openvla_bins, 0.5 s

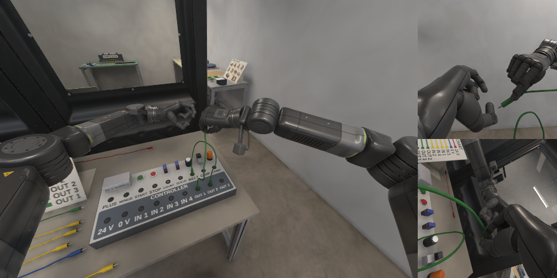R -12 -34 517, -27 31 91, -88 -47 -10, 0, tips 15 38 125, 17 55 126, 6 45 63, -10 42 56, -22 41 51. L -65 -70 554, 81 58 7, -58 82 -1, 12, tips 17 -27 107, 18 -65 108, 6 -44 66, -10 -42 58, -22 -40 53. Base. Head 0 34. Camera 1382, 0 -79 -61

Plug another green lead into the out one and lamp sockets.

142 153 162 47 156 162 0 128 128 128 128 128 128 128 128 128 128 128 128 128 128 128 57 88 107 156 90 39 32 128 127 128 128 128 128 128 127 131 128 128 132 127 128 129 128 128 128 128 128
